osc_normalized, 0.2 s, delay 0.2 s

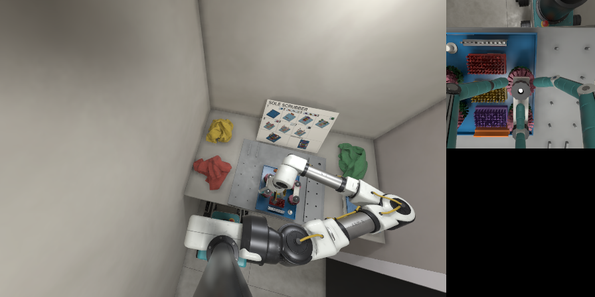R 264 -213 914, 0 0 -100, 59 81 0, 46, tips 0 -29 200, 25 15 199, -26 15 200. Base. Camera 44 1 1911, 40 7 -92, 16 -99 -1

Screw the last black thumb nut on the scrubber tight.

[0.000, 0.000, 0.000, 0.000, 0.000, 0.000, 0.60, 0.000, 0.056, 0.000, -0.045, -0.026, 0.000, 0.045, -0.026, 0.000, 0.000, 0.000, 0.000]
